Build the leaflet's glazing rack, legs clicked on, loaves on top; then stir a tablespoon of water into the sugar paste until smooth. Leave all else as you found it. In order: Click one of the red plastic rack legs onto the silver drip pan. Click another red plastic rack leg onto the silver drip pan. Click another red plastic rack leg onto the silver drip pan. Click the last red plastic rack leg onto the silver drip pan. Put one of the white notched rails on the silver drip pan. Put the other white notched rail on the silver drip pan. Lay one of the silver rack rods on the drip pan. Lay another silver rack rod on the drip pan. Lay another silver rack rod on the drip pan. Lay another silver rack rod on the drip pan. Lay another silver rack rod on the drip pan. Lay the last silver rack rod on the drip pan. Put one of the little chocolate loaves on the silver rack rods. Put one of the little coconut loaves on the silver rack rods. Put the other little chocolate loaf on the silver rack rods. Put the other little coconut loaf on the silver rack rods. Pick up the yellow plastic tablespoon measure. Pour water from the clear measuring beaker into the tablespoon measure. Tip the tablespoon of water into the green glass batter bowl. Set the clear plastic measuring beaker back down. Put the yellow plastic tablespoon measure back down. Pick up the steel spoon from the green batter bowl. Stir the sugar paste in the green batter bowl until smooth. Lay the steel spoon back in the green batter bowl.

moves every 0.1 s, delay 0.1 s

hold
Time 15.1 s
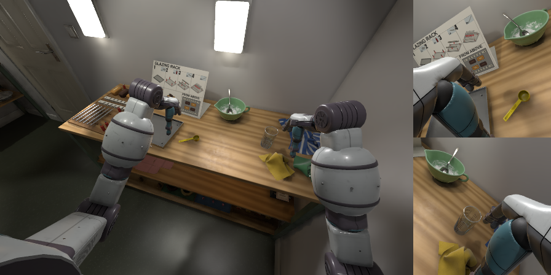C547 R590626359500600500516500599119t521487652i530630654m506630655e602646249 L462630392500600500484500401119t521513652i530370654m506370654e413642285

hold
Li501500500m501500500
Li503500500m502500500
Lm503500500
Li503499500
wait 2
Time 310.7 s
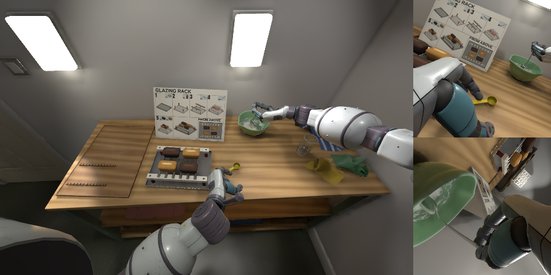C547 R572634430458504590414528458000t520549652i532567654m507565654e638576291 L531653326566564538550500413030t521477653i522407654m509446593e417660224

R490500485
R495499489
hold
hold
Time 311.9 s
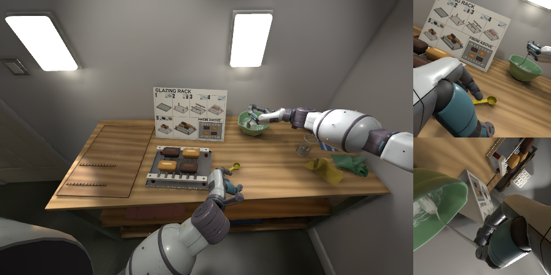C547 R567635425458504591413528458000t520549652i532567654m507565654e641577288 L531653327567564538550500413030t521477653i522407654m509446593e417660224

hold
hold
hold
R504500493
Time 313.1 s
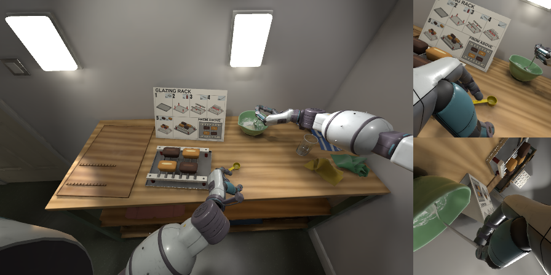C547 R576634424458504590414528458000t520549652i532567654m507565654e643576286 L531653327566564538550500413030t521477653i522407654m509446593e416660224

R488499514
R484500506
R484500498
R486500490
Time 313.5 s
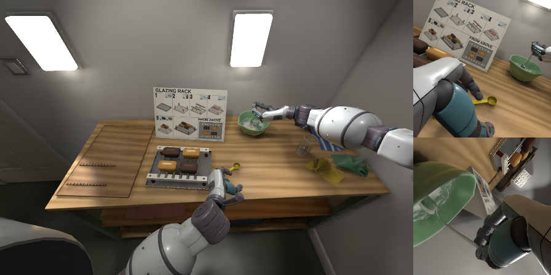C547 R571634430458504590414528458000t520549652i532567654m507565654e639576291 L531653326566564538550500413030t521477653i522407654m509446593e417660224

R491500484
R499499482
R506499482
R513500487t498530486
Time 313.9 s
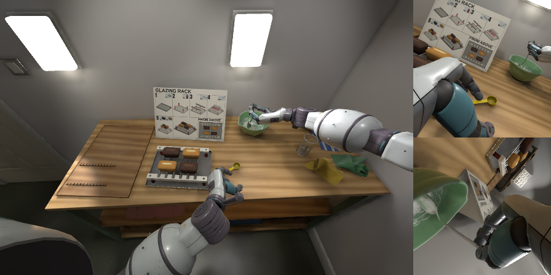C547 R568634425458504591413528459000t520549652i532567654m507565654e642576287 L531653327567564538550500413030t521477653i522407654m509446593e417660224

R516500493
R517501502
R515501509
R508501514
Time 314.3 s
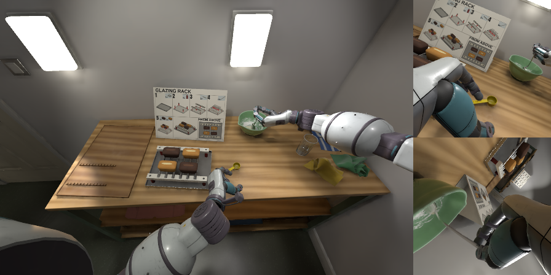C547 R575634422458504591413528459000t520549652i532567654m507565654e644576285 L531653327567564538550500413030t521477653i522407654m509446593e416660225

R502500517
R494500517
R487500513
R483500505e494498507
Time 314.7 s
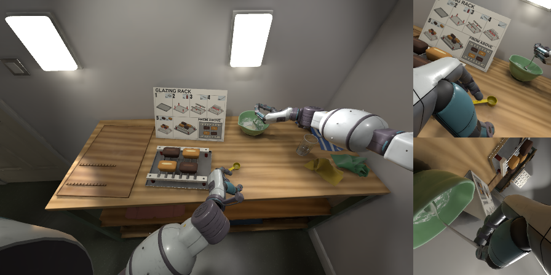C547 R574634428457504590414528458000t520549652i532567654m507565654e639577290 L531653327566564538550500413030t521477653i522407654m509446593e417660224

R483499497
R487498490
R491499485
R499499483
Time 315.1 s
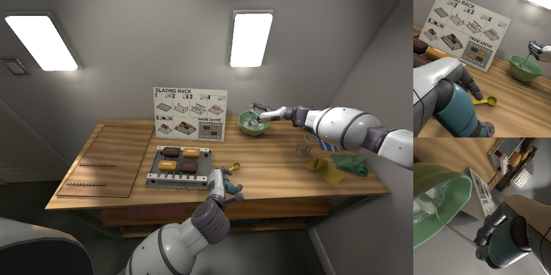C547 R569634428458504591414528458000t520549652i532567654m507565654e640576290 L531653327567564538550500413030t521477653i522407654m509446593e417660224

R505499483
R513500488
R516500494
R517500503
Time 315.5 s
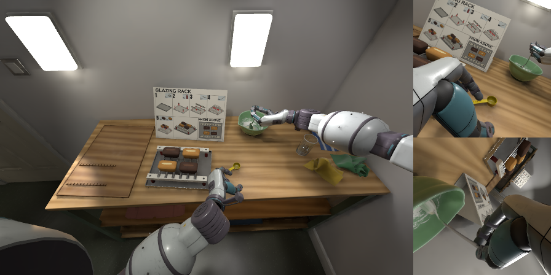C547 R571634421458504591413528459000t520549652i531567654m507565654e645575284 L531653327567564538550500413030t521477653i522407654m509446593e416660225

R514500510
R508501515
R502501517
R495500517
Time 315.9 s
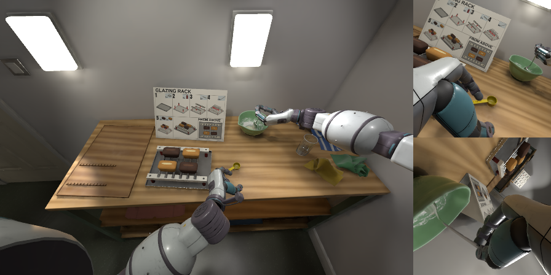C547 R576634425458504590414528458000t520549652i531567654m507565654e642576287 L531653327566564538550500413030t521477653i522407654m509446593e417660224

R489499514
R485499506
R483500499
R486500490e505497496
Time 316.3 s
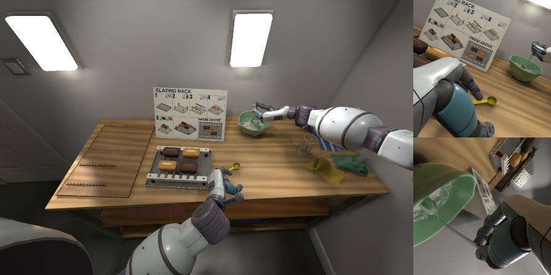C547 R571634429458504590414528458000t520549652i531567654m507565654e639577290 L531653327566564538550500413030t521477653i522407654m509446593e417660224

R491500485
R500500482
R505502482
R512501488
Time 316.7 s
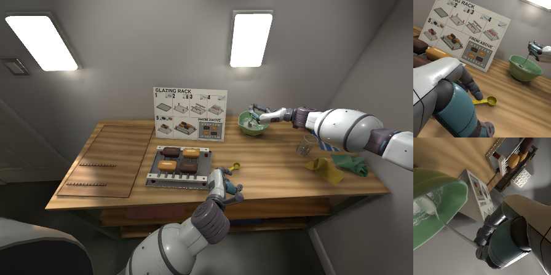C547 R569634423458504591413528459000t520549652i531567654m507565654e644576286 L531653327567564538550500413030t521477653i522407654m509446593e417660225

R515499494 L500500500
R517499502
R515500509
R508500515
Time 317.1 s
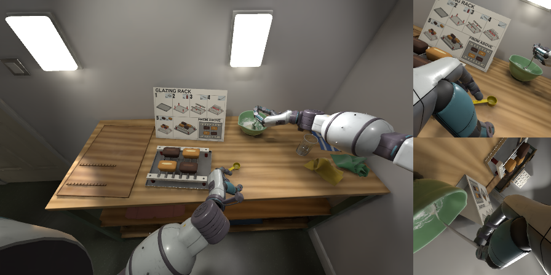C547 R575634422458504591413528459000t520549652i531567654m507565654e644576285 L531653327567564538550500413030t521477653i522407654m509446593e416660225

R502500517
R494500516
R488500512
R484499505
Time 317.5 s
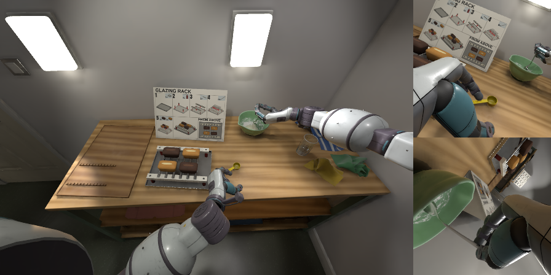C547 R575634428457504590414528458000t519549652i531567654m507565654e641576288 L531653327566564538550500413030t521477653i522407654m509446593e417660224

R483499499
R486499491
R489500486e508496492
R495499489
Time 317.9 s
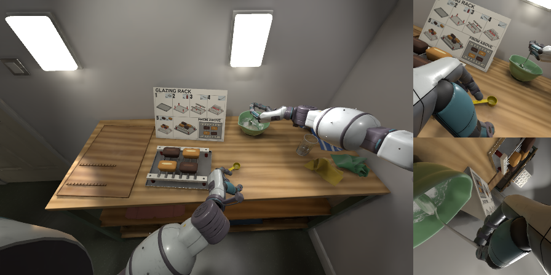C547 R569634428458504591414528458000t519549652i531567654m507565654e640577289 L531653327567564538550500413030t521477653i522407654m509446593e417660224

R498499496
hold
hold
hold
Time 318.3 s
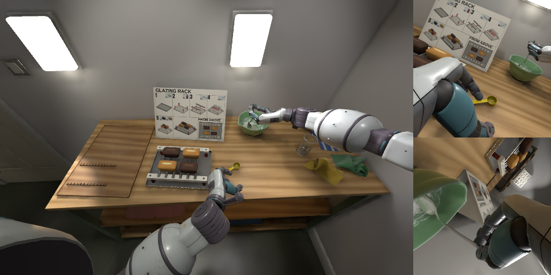C547 R567634425458504591413528459000t519549652i531567654m507565654e641576288 L531653327567564538550500413030t521477653i522407654m509446593e416660225

hold
hold
hold
hold
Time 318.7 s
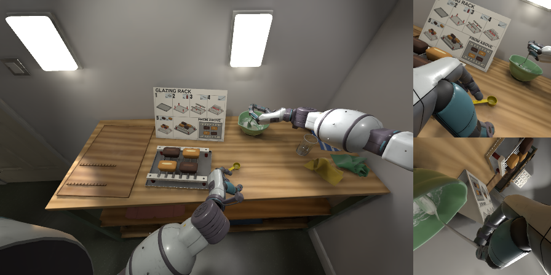C547 R567634425458504591413528458000t519549652i531567654m507565654e641576288 L531653327567564538550500413030t521477653i522407654m509446593e416660225

hold
hold
hold
hold
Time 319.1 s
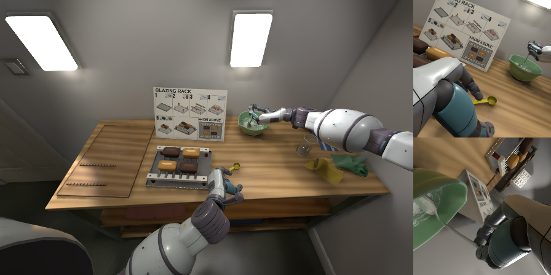C547 R567634425458504591413528458000t519549652i531567654m507565654e641576288 L531653327567564538550500413030t521477653i522407654m509446593e416660225

R500500499
R499500493
R499500487
R505500486
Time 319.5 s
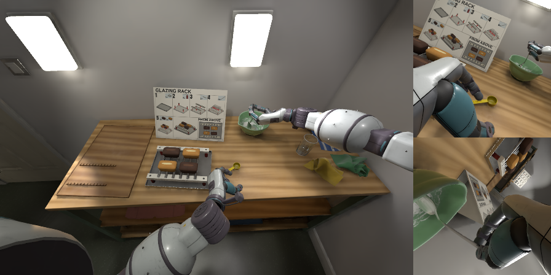C547 R567634424458504591413528458000t519549652i531567654m507565654e642576287 L531653327567564538550500413030t521477653i522407654m509446593e417660224

R512500489
R517501498
R517502506
R511502514
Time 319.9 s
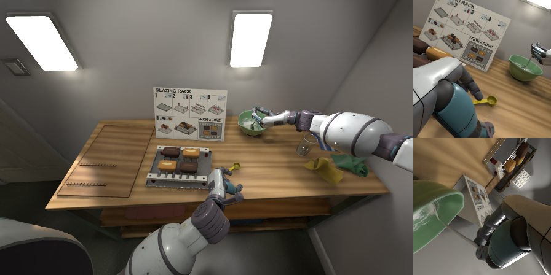C547 R572634421458504591413528459000t519549652i531567654m507565654e645576284 L531653327567564538550500413030t521477653i522407654m509446593e416660225

R505501517t499529487i498483492m500484490
R497500518
R491499516m499485491
R485499509m496487493
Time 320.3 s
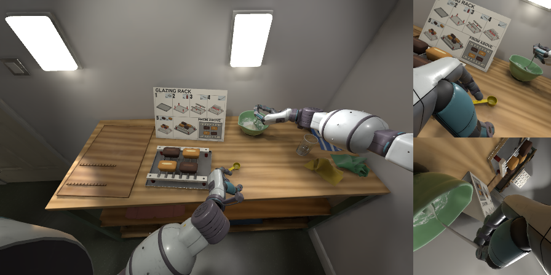C547 R573635427457504590414528458000t519549652i532565653m512565654e640577289 L531653327566564538550500413030t521477653i522407654m509446593e417660224

R482499502
R484499493t501529487i498485493m498484491
R488499487
R496499483e512496489
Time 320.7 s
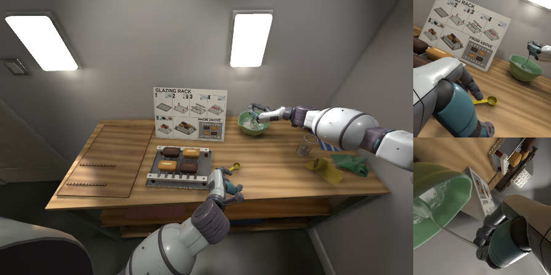C547 R567634427458504591413528459000t519549652i533565653m511566654e640577289 L531653327567564538550500413030t521477653i522407654m509446593e417660224

R503500482m496485492e513495488
R510500485
R515499490
R518499499t501530486i495487494
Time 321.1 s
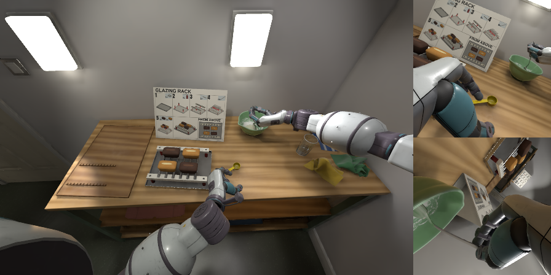C547 R569634420458504591413528459000t520549652i534564653m512566655e645575284 L531653326567564538550500413030t521477653i522407654m509446593e416660224

R517500506
R512500514
R506500519
R498500519t503530487m495484491
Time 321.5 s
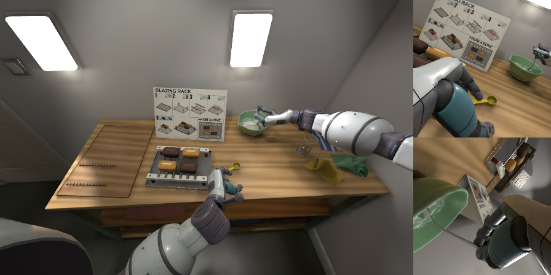C547 R574634423458504591413528458000t519549652i531565653m512566655e644575285 L531653327566564538550500413030t521477653i522407654m509446593e416660224

R491501515
R485500508
R482499501
R484500492t504530487i499486494m496483490
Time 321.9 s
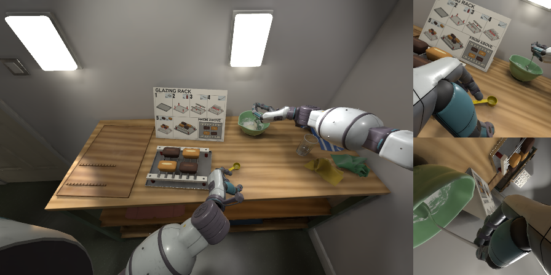C547 R571634429457504590414528458000t519549652i531565653m511566655e639576290 L531653326566564538550500413030t521477653i522407654m509446593e417660224

R488501486
R495501483
R501499483
R509498485e511494488
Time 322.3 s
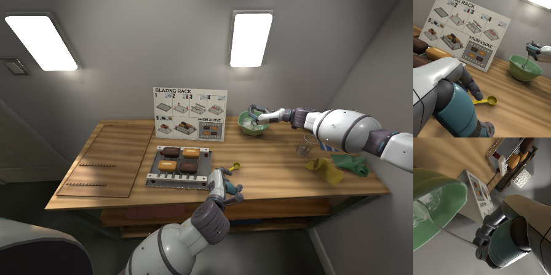C547 R566634424458504591413528459000t520549652i533565653m512566654e642577287 L531653326567564538550500413030t521477653i522407654m509446593e417660224

R515499490
R518499498t504530486m495482490
R518502505
R512500513
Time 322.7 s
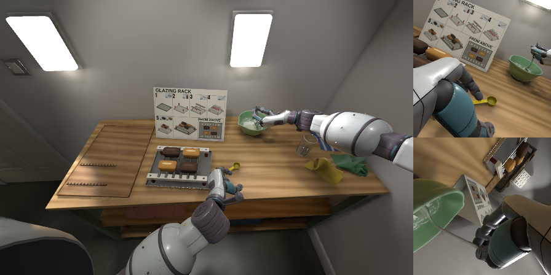C547 R573634421458504591413528459000t519549652i533565653m509566655e645575284 L531653327567564538550500413030t521477653i522407654m509446593e416660225

R506499518t506530486m499481489
R497500519
R491501516
R485501510
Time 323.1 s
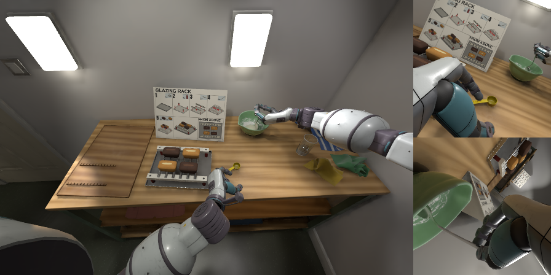C547 R575634427457504590414528458000t519549652i533565653m507566654e641576288 L531653327566564538550500413030t521477653i522407654m509446593e416660225

R482501503
R484499494
R487499487
R495499482t507531487
